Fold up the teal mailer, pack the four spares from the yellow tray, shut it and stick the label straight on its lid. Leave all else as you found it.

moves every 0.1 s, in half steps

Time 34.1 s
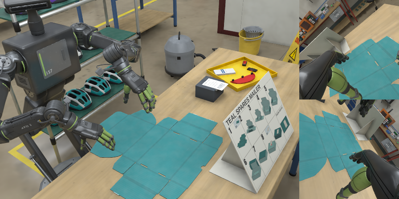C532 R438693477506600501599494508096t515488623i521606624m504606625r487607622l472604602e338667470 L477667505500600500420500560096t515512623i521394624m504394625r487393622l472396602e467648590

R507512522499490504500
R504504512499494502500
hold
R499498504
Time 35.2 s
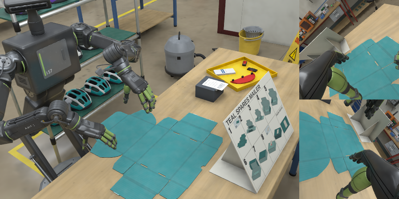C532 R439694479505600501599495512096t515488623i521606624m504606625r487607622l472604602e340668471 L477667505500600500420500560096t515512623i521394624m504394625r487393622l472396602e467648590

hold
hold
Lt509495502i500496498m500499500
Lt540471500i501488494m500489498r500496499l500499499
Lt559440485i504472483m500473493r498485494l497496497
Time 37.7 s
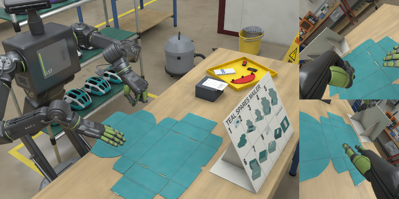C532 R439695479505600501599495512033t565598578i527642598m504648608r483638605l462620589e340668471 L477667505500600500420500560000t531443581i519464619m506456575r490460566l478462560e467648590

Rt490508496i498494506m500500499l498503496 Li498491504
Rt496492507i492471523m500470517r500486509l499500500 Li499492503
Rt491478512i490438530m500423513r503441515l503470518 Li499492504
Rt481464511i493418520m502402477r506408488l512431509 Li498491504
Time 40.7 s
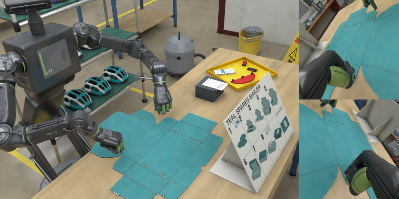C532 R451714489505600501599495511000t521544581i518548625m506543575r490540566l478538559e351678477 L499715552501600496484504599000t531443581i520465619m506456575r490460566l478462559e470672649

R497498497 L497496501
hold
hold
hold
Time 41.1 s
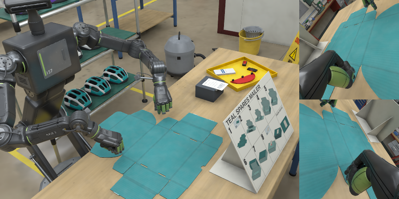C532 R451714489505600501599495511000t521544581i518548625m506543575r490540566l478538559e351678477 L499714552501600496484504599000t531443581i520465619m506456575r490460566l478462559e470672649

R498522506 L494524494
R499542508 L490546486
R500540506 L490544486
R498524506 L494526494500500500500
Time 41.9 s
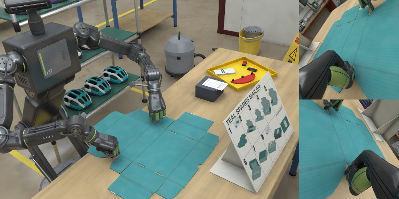C532 R445722492503600501599497515000t521544581i517548625m506543575r490540566l478538559e346681478 L492723551500600498487502599000t531443581i520466618m506456575r490460566l478462559e468676648

R426502516499490504500 L422506517504510501500i497485507
R426502516499492502500i499500500 L422506517502510501500i497482507
R428502517501492503500 L422510517501510503500i497482507
R431502516501490503500 L426510516501508503500i496481507
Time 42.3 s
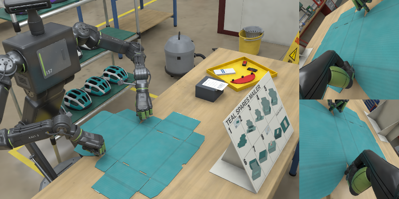C532 R430722495501600500598499521000t521544581i517547624m506543575r490540566l478538559e332679476 L476723554500600499494501600000t531444581i519463620m506456575r490460566l478462559e466677653

R442502513502492501500 L440510515502506501500i496480507
R456502512502494501500 L453510513502506501500i496479507
R476502508 L471510509i496478507
R490502503 Li496476507
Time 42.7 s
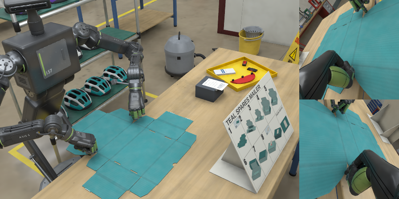C532 R421722497501600501597498525000t521544581i517548624m506543575r490540566l478538559e324676475 L467723556501600499498501600000t531443582i519462620m506456575r490460566l478462559e465677656

Li495475507
R497502501499500502500 Li495473507
Li495473507
Li495472507
R497498501 L496508501i495471507
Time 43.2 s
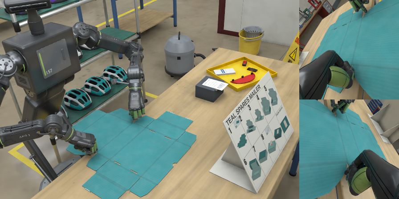C532 R421722497501600501597499525000t521544581i517548624m506543575r490540566l478538559e324676475 L467723556500600499498501600000t531443582i519461621m506456575r490460566l478462559e465677656

R497480503e500486494 L495488502i495470507
R497456503 L495462502i495470507
R493432495 L504434508i496478506
R489420488 L510420519i499493502
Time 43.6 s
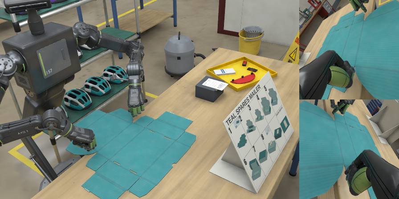C532 R420714497501600501597499525000t521544581i517548625m506543575r490540566l478538559e324672473 L467715556500600500498500600000t531442582i518457623m506456575r490460566l478462559e466674656

R488410485 L514414522i499497501
R486414485 L512418521i499496502
R492448493 L506448513
R496482499 Li499495502
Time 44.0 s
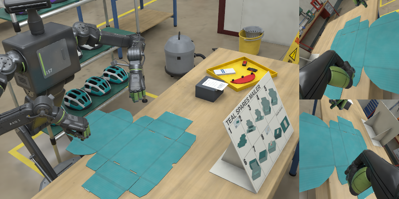C532 R418698494501600500597499525000t521544581i517548625m506543575r490540566l478538559e323665470 L470700560500600499498501600000t531444582i519461621m506456575r490460566l478462559e469667659

Li499495502
Lt492509500
Lt493508500i499493503
Lt498503502i496473508m500500505r500500501
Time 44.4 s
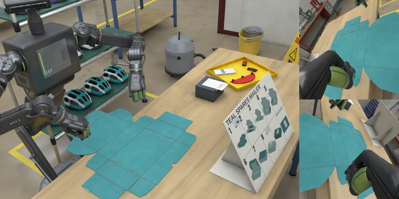C532 R418697494501600501597499525000t521544581i517548625m506543575r490540566l478538559e323665470 L470700560500600500498500600000t531445582i519463620m506456575r490460566l478462559e469667658

Lt512489507i496440506m499489531r500501515l500500506
Lt522475505i499412492m498446551r497475547l496492530
Lt525463497i505414470m498402529r493423548l487455544
Lt513460485i509449472m500401496r493401520l482422523
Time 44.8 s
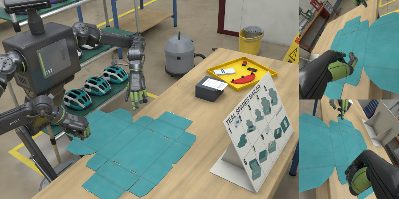C532 R418697494501600501597499525000t521544581i517548625m506543575r490540566l478538559e323665470 L470700560500600500498500600023t556417587i519371611m503386625r485417621l469441600e469667658

Lt505473484i510474478r496421489l483429501
Lt499487490i506492491l495459485
Lt497495496i503496495m500495494r500490491l500487491
Ri500501500 Lt498498498i501499498r499493493l501493494
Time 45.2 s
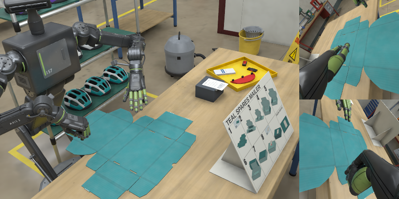C532 R418697494501600501597499525000t521544581i517548625m506543575r490540566l478538559e323665470 L470700560500600500498500600029t557396574i526358598m505347603r483360602l460381590e469667658

Rt506506503i499511503m500500505r500500501 Lt499499500m500499499l501494495
Rt520521508i499545503m499511531r500499515l500500506 Lt500500501
Rt530536506i503576489m497554551r497525547l496508530 Ll500499498
Rt529544497i506580473m498598530r493576548l487545544
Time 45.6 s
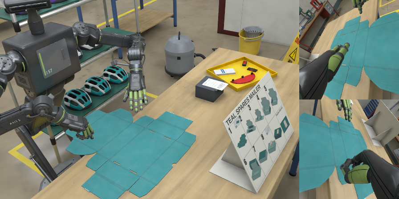C532 R418697494501600501597499525002t545568590i517602625m504569620r489546599l478540578e323665470 L470700560500600500498500600029t556396574i527357597m504346602r482355597l460377586e469667658

Rt517543484i509555469m500599496r493599520l479576525
Rt505528484i508528478m501562476r495584485l485575497
Rt500513489i505509490l495545481 Lt501500500
Rt496504498m500506494l501515488
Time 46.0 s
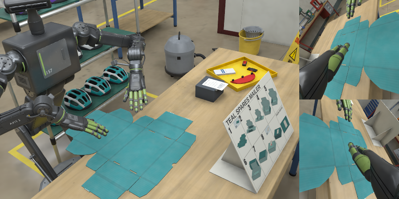C532 R418697494501600501597499525029t558603574i526642599m504652603r482644599l459619588e323665470 L470700560500600500498500600030t557396574i527357597m504347602r482355597l460377585e469667658

R492500499500498500500t498501501i501503496l501505495 L502500501497500501500
R460512499498488506500i501501498m500501499 L522510499487508502500t497499500e493500519
R425524497495478509500t499500500 L541520498473516503500t496499501e487502531
R407532499494472511500 L551528501469518504500
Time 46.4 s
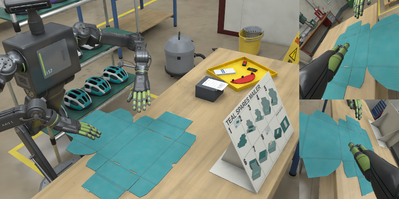C532 R410700493497600499594503534030t556604575i527643597m504654602r482645598l460622585e316662471 L474702559498599490504510599029t555396574i527357597m505347602r482355597l460377585e467667662

R402536501493470513500 L555530500467518503500t501500500
R403540499495470513500 L556530499468518501500t501500500
R404542496496472511500 L552530491470516502500
R411550494502478505500 L541538462478510501500t501500500
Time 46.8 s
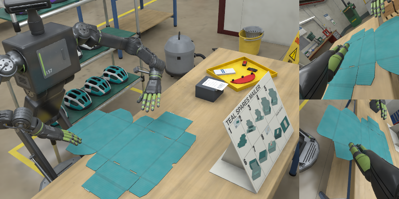C532 R388709492489599493584513553030t556604574i527643597m504654602r482645598l460622585e300652474 L486709558492594467516534593029t555396574i527357597m505347602r482355597l460377585e464673663

R419558495510482497500 L527544431
R426570493519488488500 L522548414499502497500
R434580489526494482500 L521552410t497499500
R439586487527498478500 L524554409
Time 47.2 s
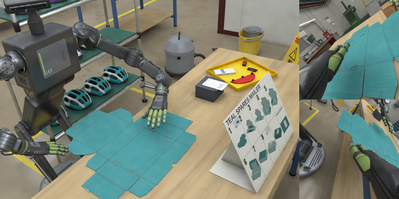C532 R370727491499600508578495562030t556604574i527643597m504654602r482645598l460622585e291641477 L493722538491593463518538591029t556396574i527357597m505347602r482355597l460377585e465682643

R441588486527498478500 L525552411
R455592490524502479500 L519548417t501501500
R470596500524508479500 L513544426t502501500
R484598509524512479500 L506538458
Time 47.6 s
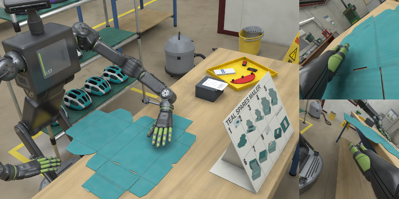C532 R362748489516595528578471555030t556604574i527643597m504654602r482645598l460622585e292651478 L497733520491593463519538591030t555396574i527357597m505347602r482355597l460377585e463684619

R495600515522514480500 L500532487
R502594520519516483500e513618541 L501528504
R510582527518516485500e510614556 L501524504
R527550550512516489500e497584556 L501514504
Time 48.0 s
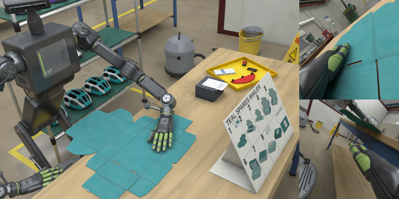C532 R364768495532586539579453540030t556604574i527643597m504654602r482645598l460622585e295676487 L497738520492592462519538590032t556396574i527355595m505344599r482354596l460377585e461686614

R551518571505516493500e484552552 L499510504
R560502581501516496500e477538553 Lm499503503r500502502
R561496585501514496500e479540558 Li500502503m499504504r500502503
R558492586502514494500e481542565 Li500503504m499504505
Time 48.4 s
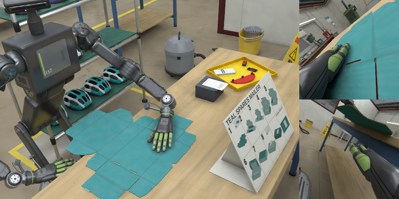C532 R375769511538584538581450530030t556604574i527643597m504654602r482645598l460622585e291687499 L497738519492592462519539590032t556396574i527355595m505345599r482354595l460377585e460686613

R559488585502512494500e487542566 Lm499503504r500503504
R562480583501508498500 Lm499504505
R562472577 Lm499505505
R538478548 Lm500505506
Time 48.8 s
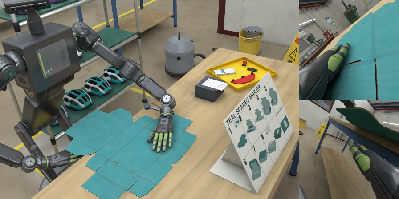C532 R390764530542583536582448525030t556604574i527643597m504654602r482645598l460622585e291694508 L497738519492592461519540590031t556396574i527355596m504345600r482354597l460377585e460686613

R512492515 Lr501503503
R500498500501500498500 Lm500505506
R500498500 Li500503503
R499494502 Lm499505506r500503503
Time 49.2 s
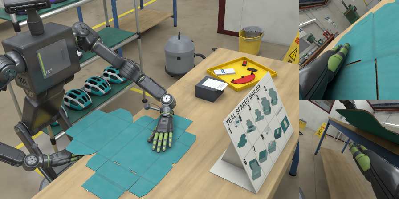C532 R391764530543583536581447525030t556604574i527643597m504654602r482645598l460622585e291694508 L497738519492592461519540590031t556396574i527356596m505346601r482355597l460377585e460686613

R499472502 Li499503504m499506506
R498448499 Li499503504
R498436499 Li499504504m499505505
R498428499e485452459 Li500502502m499506506r500503503
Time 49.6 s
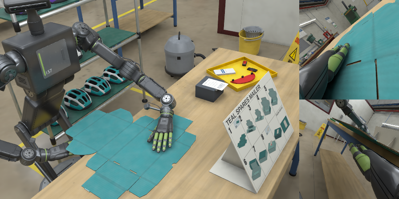C532 R390753530543583536581447525030t556604574i527643597m504654602r482645598l460622585e288688504 L497738519492592461519540590030t556396574i526356597m504346601r482355597l460377585e460686613

R501414498e486440449 Li500502502
R507400498e492432444 Li500503503r501503504
R520400503503498499500e507440445
R535408508507496498500e525456447 Lm500506507
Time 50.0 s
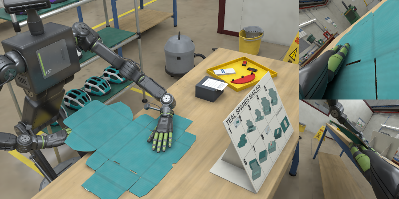C532 R393732530542583537581447525030t556604574i527643597m504653602r482645598l460622585e287675491 L497737519492592461519540590030t556396574i526356596m504347601r482356598l460377585e460686613

R556420516514492496500e545488457
R575434516517492495500e561514464 Lt499499500i500504504r501502502
R586452497512500496500 L500512506506500500500
R588468472506510496500 Li500504505
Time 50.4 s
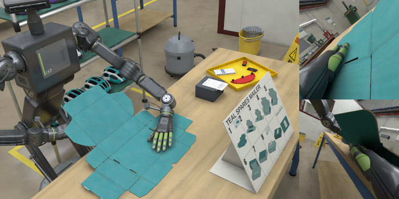C532 R407720532543578546579443522030t556604574i527643597m505653603r483644599l460622585e300675483 L497737519492592461518540590029t556396574i527356596m504347602r483356599l460377585e460686613

R587484471498518493500 Li500505505
R583500481490522492500m499501499r499502498 Lt500501501r500501501
R581504482488522492500r498503496 Li500504505
R580504473488522492500r497503496e586480467 Lt500501502i500505506
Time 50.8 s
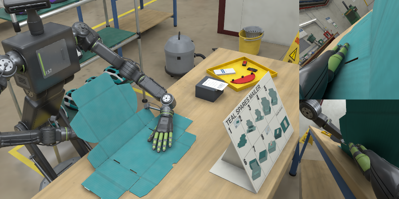C532 R427720525554577534578439513030t556604574i527643597m504654602r485643599l460622585e316674475 L497737519492592461518540590029t555396574i526356596m504347602r482356599l460377585e460686613

R575500463489516496500m500499500e571486479 Lm500505505r501500500
R568492456492508499500r496503496e553490487 Li500505505r501500500
R563490454r495502497e544498495
R562496456l499500500e540510501 Lt501500499i501504505
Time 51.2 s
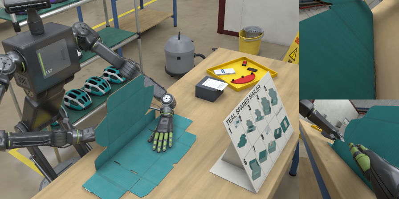C532 R443719516557578527578439511029t556604574i527643597m504653602r481646595l462622586e329673473 L498737519492592461518540590030t556396575i526357597m504347602r483355598l460377585e460686613

R556502461r498500500 Lr500500501
R544510467r501499502l498500500 Lt500500499i501504505
R533516472r502499502l498500500 Li500505505r500501501
R530520477r502499502l497500500 Lr500503503
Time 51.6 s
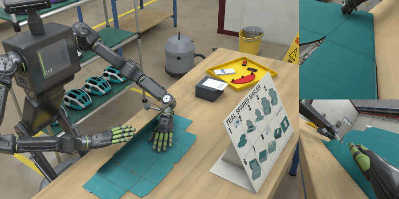C532 R452722508557578527578439512030t556604574i527643597m504653602r481646597l462622586e335679476 L498738519492592461518540590030t556396574i527357597m504347602r483355598l460377585e460686614

R521514484l497501499 Lr500501500
R509506493 Li501504503m501505506
R503502499502502501500 Li501503503
Rl497501499 Lr500500498
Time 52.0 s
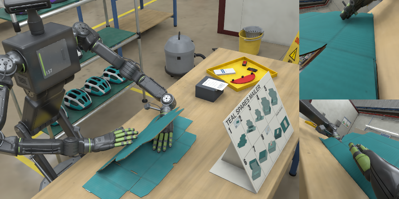C532 R454723507557577527578439511030t556604574i527643597m504653602r482645597l461624584e337683478 L498737519492592461518540590029t556396574i527357597m504347602r483356599l460377585e460686614

Li500504504r500500498
R483488511500500500500 Li500503503m501504505r500500498
R458472530l498499501 Lm501504504r499500497
R440472543 Li500503504
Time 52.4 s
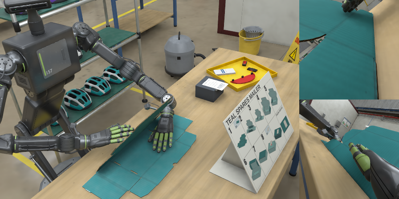C532 R448720511558577527578438511030t556604574i527643597m504653602r482645597l459624584e334678475 L498738519492592461518540590030t556396574i527357597m505346602r482355597l460377585e460686614

R433484544 Lm500505505r499503500
R433500546 Li500503504r500499498
R435514551l500499500 Li500503503m500504504r501501502
R437530552l501501498 Li500502502m501504503
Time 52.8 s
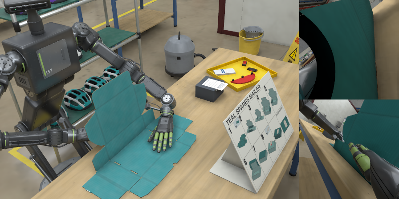C532 R434721521558577527578438511030t556604574i527643597m504653602r482645597l458622586e325673473 L498737519492592460518540590029t556396574i527357598m504347603r482356597l460377585e460686614

R441542547l501501498 Lm501504503r500502503
R457534531l501501499 Lm501504503r500500501
R483514513l501501498 Lm501504502r500499500
Lm501503501r500500501
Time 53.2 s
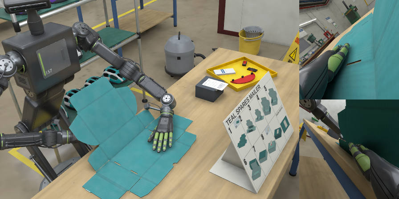C532 R426727526557577527578438510030t556604574i527643597m504653602r482645597l460622587e318677477 L498738519492592461518540590030t556396574i527357597m504346602r482355597l460377585e460686614

Lm501502500
R499498502 Lm501504502r500500501
Lm500500499
Rl499502498 Lr500501502
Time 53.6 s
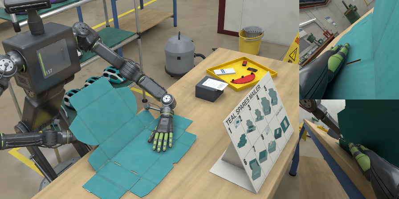C532 R426727526557577527578438511030t556604574i527643597m504653602r482645597l461621588e319677477 L498738519492592461518540590031t556396574i527356596m505346599r482353596l460377585e460686614

Li500504504m500503504r500503503
R499500502l499502497 Lm500504506r500504504
Rl500502498
Li500504505m500504505r500501502
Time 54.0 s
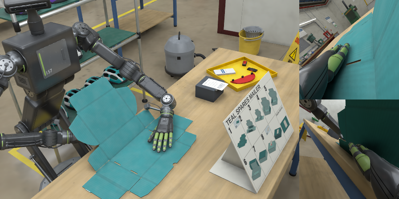C532 R426727526557577527578439511030t556604574i527643597m504653602r482645597l460623585e319677477 L498738519492592461518540590030t556396574i527356596m505346600r482355597l460377585e460686614

Rl500499500 Li500504505m500502502r500502502
R498498499l500499501 Lm500502503
R486498486 Lm500502503r500501500
R474498472 Lr500502502
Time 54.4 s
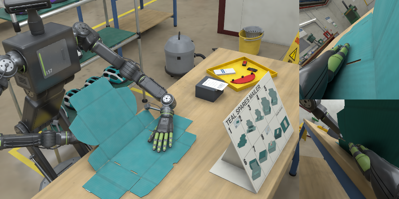C532 R424727524557577527578438511030t556604574i527643597m504653602r482645597l460623585e316677477 L498738519492592461518540590031t556396574i527356596m505346600r482354596l460377585e460686614

R470500466 Lm500505506
R468504463 Lr500503503
R457504453 Li501505505m500505506r500503503
R445504440 Lr501503503
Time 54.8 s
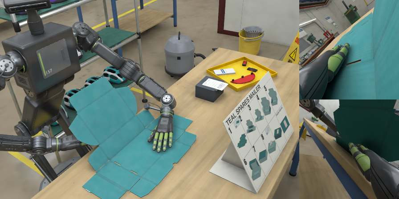C532 R416728514557577527578438511030t556604574i527643597m504653602r482645597l460623585e309670476 L498738519492592461518540590030t556396574i527357597m505346601r482355597l460377585e460686614

R437502433 Lr501502503
R434502428
R437504427500496506500 Lm499505505
R440508424500490511500
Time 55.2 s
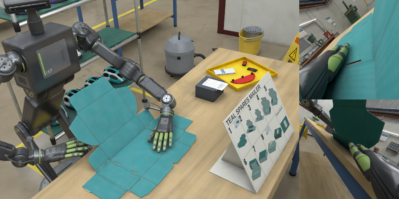C532 R401729497555579528579440513030t556604574i527643597m504653602r482645597l460623585e303656473 L498738519492592461518540590029t556396574i527357597m504347602r483355598l460377585e460686614

R447512422498486516500 Lr500502502
R451516421498484523500
R453516422498482525500 Li500503504m500505506
R457514423498482525500
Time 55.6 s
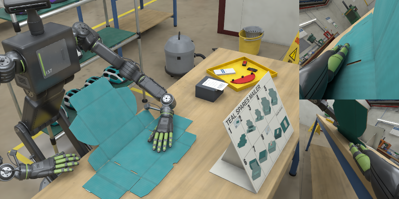C532 R390733479538587532585453524030t556604574i527643597m504653602r482645597l460623585e303650472 L498738519492592460518540590030t556396574i527357597m505347602r482356598l460377585e460686614

R490510445500486519500 Lm499504505r500501502
R522508474500490513500 Li500503503
R526504492 Li500504503
Li500503503r500503503
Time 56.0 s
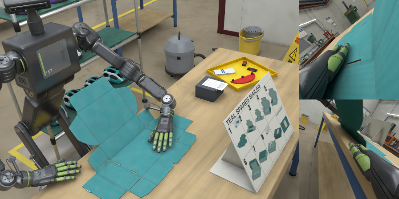C532 R392735473529589535587460529030t556604574i527643597m504653602r482645597l460623585e310651470 L498738519492591460518540590030t556396574i527357597m504346602r482355598l460377585e460686614

Lr500504504
Li500504504
Li501503503r500501500
Li501503503r500501501
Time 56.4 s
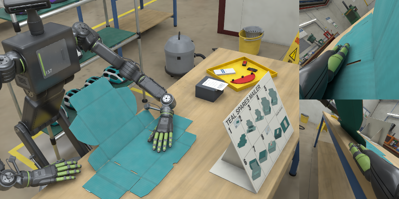C532 R392735473529589534587460529030t556604574i527643597m504653602r482645597l460623585e309651470 L498738519492592460518540590030t556396574i526357597m504347602r482356598l460377585e460686614

R503498503 Lm500504504
Lr501501502
hold
Lm500505505
Li500503504
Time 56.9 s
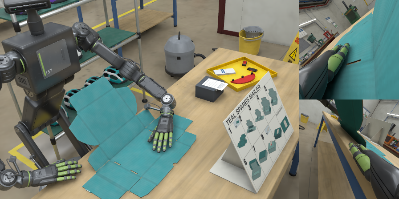C532 R392735474529589534587460529030t556604574i527643597m504653602r482645597l460623585e310651470 L498738519492592461518540590030t556396574i527357597m504346601r483355597l460377585e460686614

hold
R515496512
R544494532 Lm500505506
R565486533504498501500
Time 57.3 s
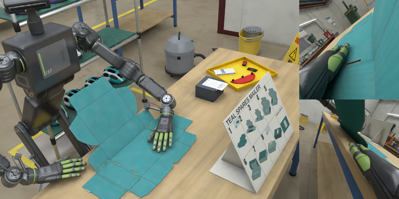C532 R399734478529589535587460529030t556604574i527643597m504653602r482645597l460623585e312651469 L498738519492592461518540590030t556396574i527356597m504346601r483355597l460377585e460686614

R564470506510496501500e554498485 Lr500502501
R564458482516494502500
R567452477520490505500r500501499 Li500503503
R571454491519486507500
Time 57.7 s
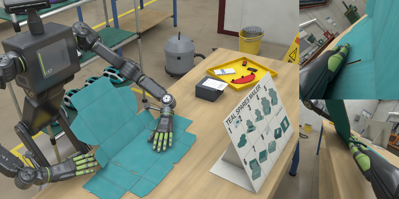C532 R411727475525585546586459529029t556604574i527643597m505652603r482645597l460623585e325651466 L498738519492592461518540590030t556396574i527357597m505346602r482355597l460377585e460686614

R576462512517486506500r500499500 Lm499505506r500501501
R572470536514486509500r500499501
R559476555505486515500
R541482557500486523500m500502499 Lm500504504r500500501
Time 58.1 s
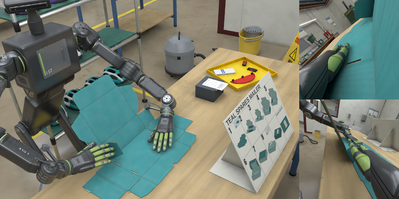C532 R427720484510582556586465536029t556604574i527643597m504653602r482645597l460623585e342650466 L498738519492592460518540590030t556396574i527356597m504346602r482355597l460377585e460686614

R521486548498488529500i500499501 Lm500505505
R508490537499490534500 Lm500504504r500501502
R498490531502496537500i500499502 Lm500506506r500502502
R491490531504500537500
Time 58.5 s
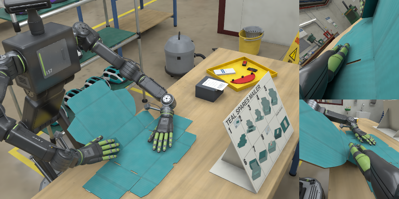C532 R427718491486581557591488540030t556604574i527643598m504654602r482645598l460623585e352643467 L498738519492592461518540590030t556396574i527356596m504346601r482355597l460377585e460686614

R487488531504504536500e520480503 Lr500502502
R486486529505506534500i500501499e510490501 Lm499506506
R482490526505506529500e502492501 Lm499506507
R487494519503504520500m501499500e504494501 Li501504504
